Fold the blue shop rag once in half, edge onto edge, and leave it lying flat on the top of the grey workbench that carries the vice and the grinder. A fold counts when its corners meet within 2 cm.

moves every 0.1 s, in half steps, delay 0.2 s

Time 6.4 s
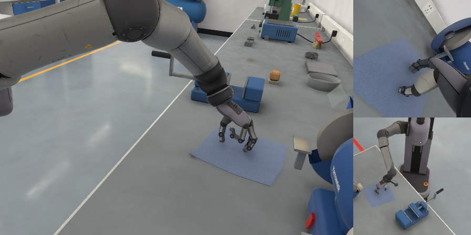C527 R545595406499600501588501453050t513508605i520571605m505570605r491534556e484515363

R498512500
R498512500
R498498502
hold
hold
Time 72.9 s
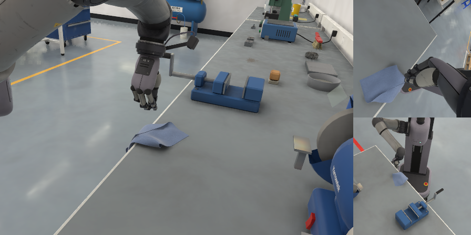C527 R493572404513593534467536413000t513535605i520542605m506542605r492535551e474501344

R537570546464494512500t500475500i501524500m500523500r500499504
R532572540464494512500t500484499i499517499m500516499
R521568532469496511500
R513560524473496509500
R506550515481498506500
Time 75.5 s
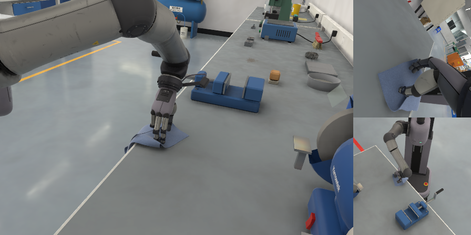C527 R501596414500600502470502405050t512508604i520571606m506570605r492534555e482516377

Rm499501500
R498498502m500501500
hold
Ri500500499
R498502502
R498504500
R498504500
hold
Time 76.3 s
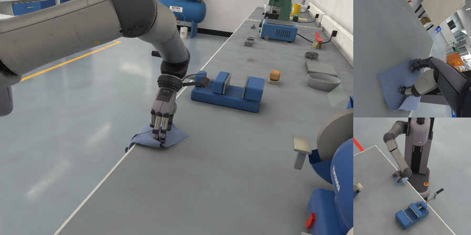C527 R501596414500600502470502405050t512508604i520571605m505571605r492534555e482516377

Ri500500501m500500501
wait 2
R509504493
R522506484
R539506472
R553506462
R561506455
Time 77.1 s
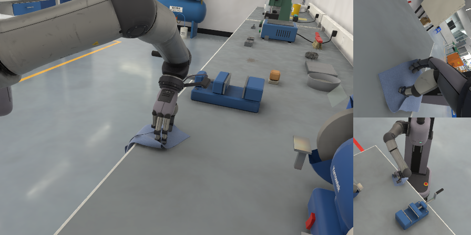C527 R503596413500600502470501405050t512508604i520570606m505570605r492534555e482516376

R568506451m501501501
R570506447
R572506446
R572506446500498498500i501501500m501502501
R574506446
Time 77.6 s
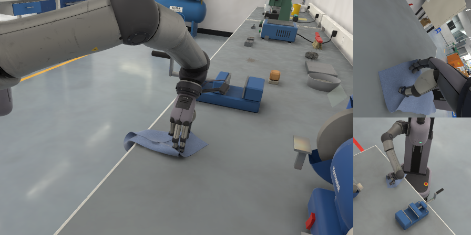C527 R514596404500600501470501405049t513508604i520570605m505569605r492534555e484518372

R572506446
R572506448m500503501
R568506449
R564506453
R553506460
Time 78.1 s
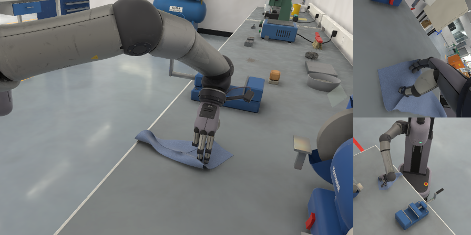C527 R528596394500600501470501405050t513508604i520571605m506570605r492534555e486522369

R542504468
R526504481m500503500
hold
hold
Rm500502501
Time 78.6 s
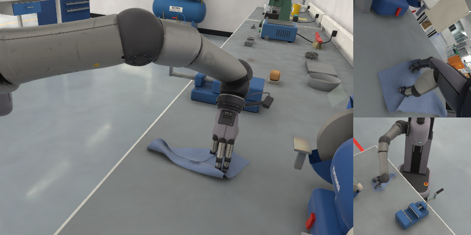C527 R537596388500600501470501405050t513508604i520571605m505571605r492534555e487526369

hold
Rm500501501
Ri500500499
R500496500
R498484500m500501501
R496466500500496500500i500500501
R492446497500490500500m500499500
R481424494500484500500
R467410488500480500500i500499500
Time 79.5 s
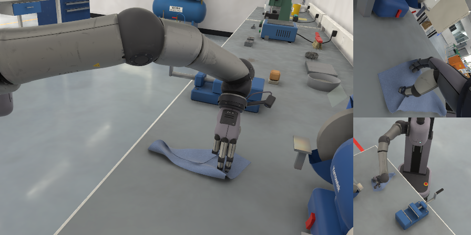C527 R537594387500600501470501404051t513508604i520571605m505573606r492534555e487525368

R444400482498478500500
R422398473498476500500
R399402469498476500500
R385412467498474500500e437408414
R383430471498476500500e432416428
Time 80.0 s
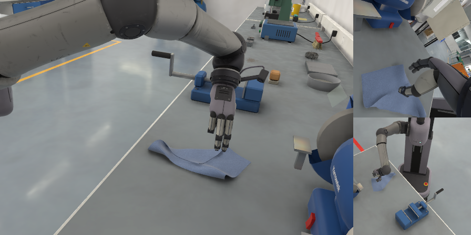C527 R532580385500600501481501402050t513508604i520570605m505571606r492534555e482511359

R386446477498480500500e436432443
R399466487498486502500e451454456
R416478495
R444488500
hold
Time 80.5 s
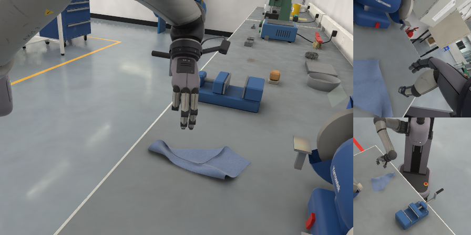C527 R510565380502600500498500400050t513508604i520570605m505571606r492534555e471496345

hold
hold
hold
hold
hold
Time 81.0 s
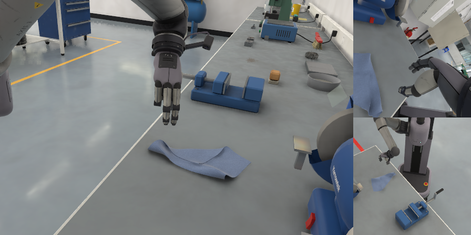C527 R503564379500600500499500400050t513508604i520570605m505571606r492534555e468494342

R498500504
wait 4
R510506499500480500500t500509500i500492500m500491500
R521514496500458500500t500512500i500488500m500488500
R535524492500434500500t500512500i500488500m500487499
R544534489500416500500t500510500i500488500m500488500
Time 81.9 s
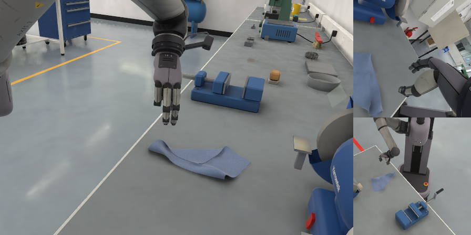C527 R503564380500600500501500400047t513510604i520569605m505569606r492534555e468494343

R547544489500402500500t500508500i500494500m500494500
R547552489500394500500t500503500i500495500m500496500
R545560491500390500500t500503500
R543564495500388498500t501506498i499495498m500495498r500500499
R538568498502388498500t500502500i499500500m500499500r500500501
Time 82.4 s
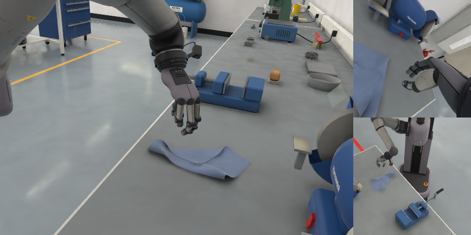C527 R511571377500600500551500414016t513525605i520553606m505554606r492534555e469498335

R532570500502390498500i500501500r500500501
R524570501500396500500
R518566504500406498500
R511558505500434498500r500500499
R507548507
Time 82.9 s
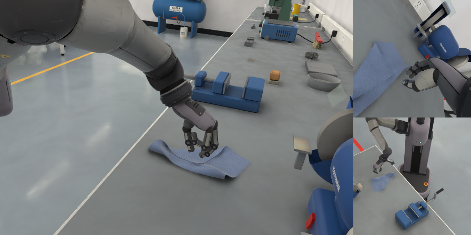C527 R519584376499600501595501470013t513527604i520552605m505552605r492534556e467509320

R506536505500484500500
R503528506
R500516516
R497510528
R495502542
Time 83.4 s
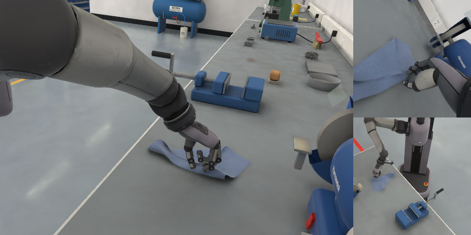C527 R521593377499600500600501499013t513527605i520552605m505552605r492534555e468515316

R494502552
R496500558
R495500564
R492498568e528490557
R492498570
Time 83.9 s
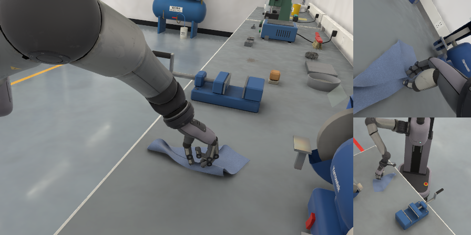C527 R521595384499600500600501499013t513527605i520552605m505552605r492534555e472512324

R492498572
R492500572
R492500574
R492500574
R492500574
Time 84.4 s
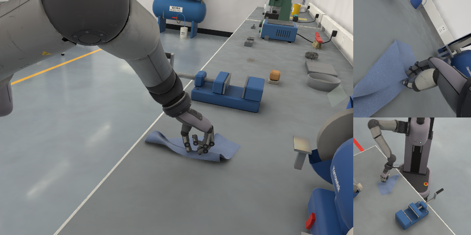C527 R520595397499600500600501499013t513527605i520552605m505552605r492534555e477510336

R492500574
R492500572
R490500571
R492500570
R492500570
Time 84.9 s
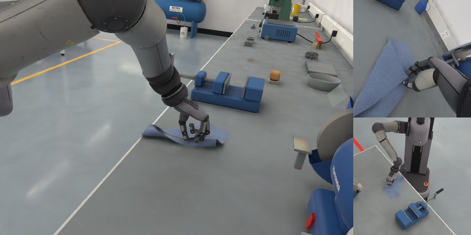C527 R518595411499600500600501499013t513527605i520552605m505552605r492534555e480509350

R493498566
R493492560
R495478544502502500500
R499460524502502502500
R506442501502504502500
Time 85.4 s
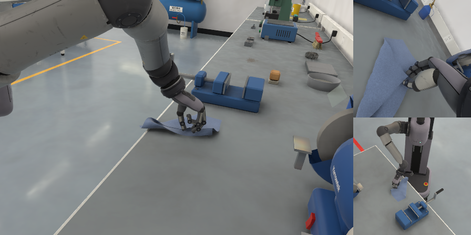C527 R517595424499600500600501499013t513527605i520552605m505552605r492534555e481509361

R510426479500504504500
R513414453500504504500
R516408429499504506500e480474411
R516408407499504506500
R518414395501506506500
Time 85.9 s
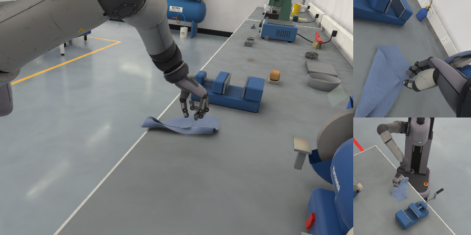C527 R518586425498600501600502497013t513527605i520552605m505552605r492534555e479506359

R517422385499506506500
R513430381499506506500
R510438376499506508500
R508446374
R504454378499504506500
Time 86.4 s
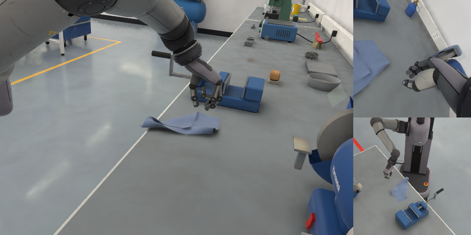C527 R522568404494600501600506494013t513527605i520552605m505552605r492534555e473503337

R501462385500504504500
R495474401500502504500e467560416
R491484420e476566429
R492492447e485554452
hold
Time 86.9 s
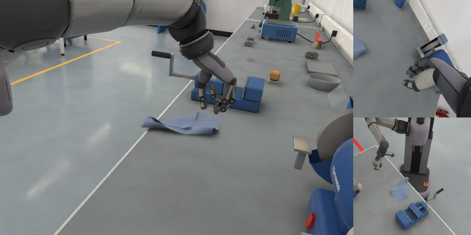C527 R523560383491600502599510491013t513527605i520552605m505552605r492534555e465510317

hold
hold
R498498502
hold
R500498504500502500500t500496500i500504500m500504500
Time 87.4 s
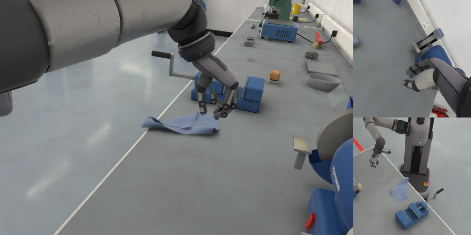C527 R522559374490599502599511491013t513527605i520552605m505552605r492534555e463516311

R502500514502510502500t500491500i500509500m500509500
R505504529505520507500t500492500i500508500
R507508545507530511500
R507512559509536513500
R506516573508538515500
R503520581510542515500
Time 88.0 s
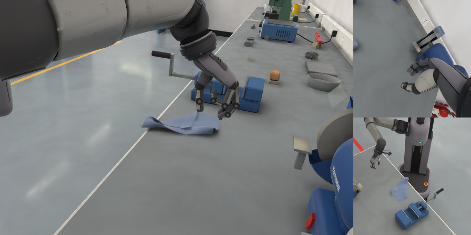C527 R523559376488599504598512485028t513519605i520560605m505560605r492534555e465513315

R498524586510542517500
R496526588510544517500
R492528588510544515500
R490530587510544515500
R488534585510544515500
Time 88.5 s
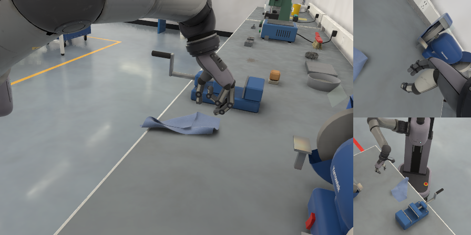C527 R523563392479597515588525459030t513518605i520561605m505561605r492534555e472506331

R487536583510544517500
R485540581510544517500
R483542579510544517500
R482544572510544515500
R483544566511540513500
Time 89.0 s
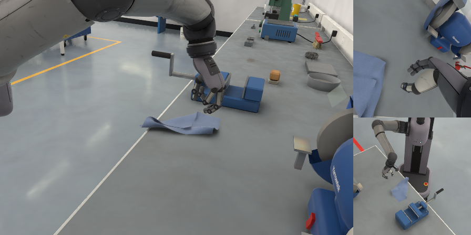C527 R522570409475593528569537438030t513518605i520561605m505561605r492534555e478505347

R484544555507530511500
R487540543
R491536529
R494530517502502500500
R495522508
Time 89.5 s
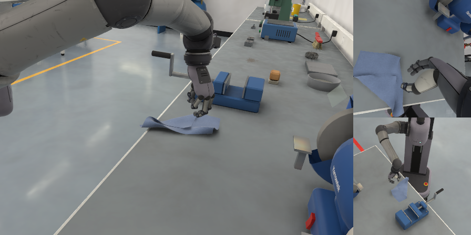C527 R519578421475589539548546426030t513518605i520561605m505561605r492534555e481509358

R498512504
hold
hold
hold
R507502509489500493500
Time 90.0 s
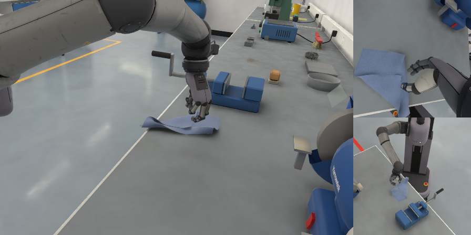C527 R518583424475588540548547426030t513518605i520561605m505561605r492534555e482511360

R516508518479500486500
R529516529466500478500
R538522536460500475500
R540528539459500473500
R536532536459500473500
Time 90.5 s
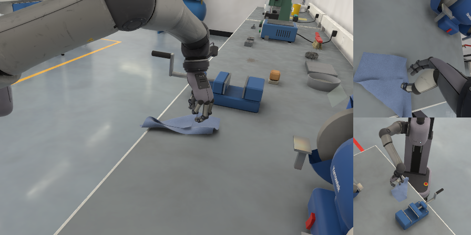C527 R522584426481594530550535421030t513518605i520561605m505561605r492534555e482511366

R527532531461500473500
R519530524466500476500
R512526517476500483500
R507522511
R504516504
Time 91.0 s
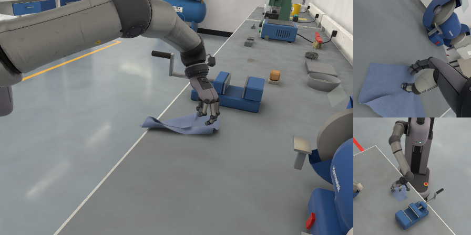C527 R529591431497600505554506416030t513518605i520561605m505561605r492534555e479519387

hold
R498502500
hold
hold
hold
hold
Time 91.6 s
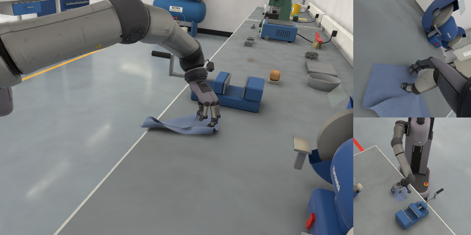C527 R529594432500600501554501416030t513518605i520561605m505561605r492534555e478523392

R498498498
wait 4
R498500500
R498504500
R498508500
R498512500
R498512500
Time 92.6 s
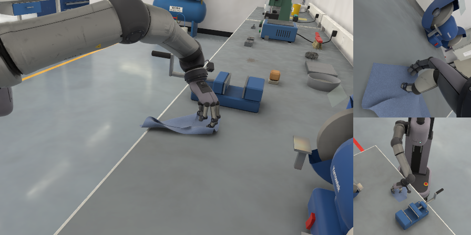C527 R530594431500600501554501416030t513518605i520561605m505561605r492534555e478523391

R498512502
R498512502
R498512500
R498498500
hold
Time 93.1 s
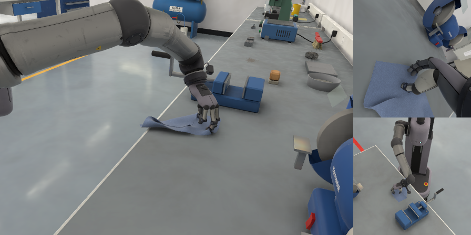C527 R529596431500600501554500416030t513518605i520561605m505560605r492534555e479524392

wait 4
R498502502m500502501
R498504498
R492504481
R487504456
R478504425
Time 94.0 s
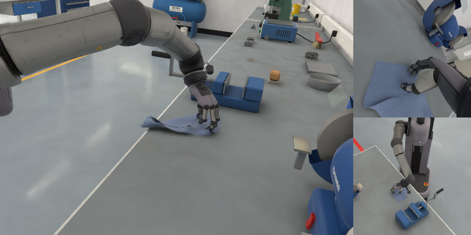C527 R529596431500600501554501416030t513518605i520561605m505560605r492534555e479524392

R471504400
R466504386
R463504379m500503501
R463504379
R464504387m500504501
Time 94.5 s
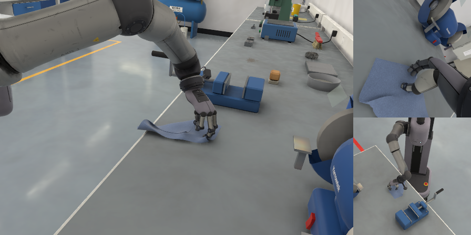C527 R526596418501600501554500416030t513518605i520561605m505559605r492534555e481516380

R468504406
R476504427m500504502
R483504454
R491504475
hold
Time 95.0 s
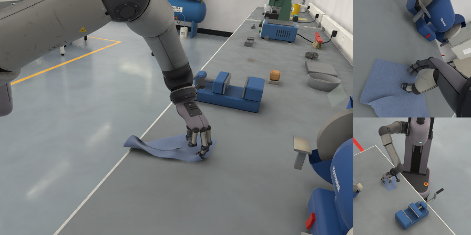C527 R520596398501600501554500416030t513518605i520561605m505560605r492534555e480508363

Ri499499501
hold
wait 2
R498494498t500497500i500503499m501507501
R498482498500502500500t500488500i500513499m501517500
R500478500500510500500t500487500i500517499m501521500
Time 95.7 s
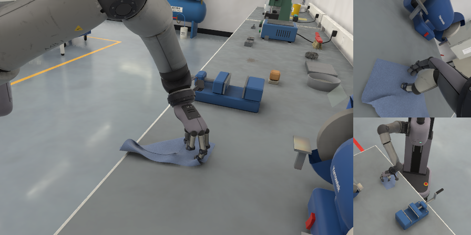C527 R519596395500600501554500416030t513518605i519560606m505561605r492534555e480507361

R500476502500522500500i500511500m500517499
R500476502500532500500t500496500i500503500m499501499
R500478504500538500500m499494500
R502476504500544500500m500493500
R501476506500546500500m500496500
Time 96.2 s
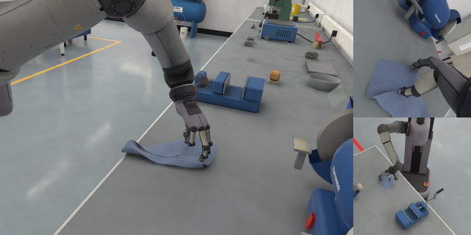C527 R519593395500600501546501411060t512505605i519575605m506581605r492534555e479506361

R505476509500548500500
R507478511500548500500
R511480513500548500500
R512486515500548500500
R514490516500546500500
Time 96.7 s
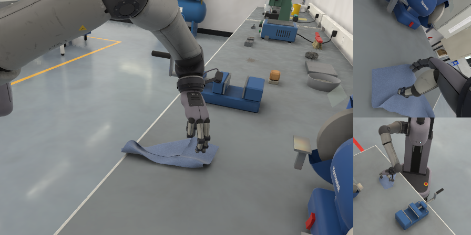C527 R520589396500600501521501402057t512505605i519574605m505574605r492534555e480507365

R512494515500544500500
R511496513500540500500
R509498511500536500500
R507500509500532500500
R505500509500528500500
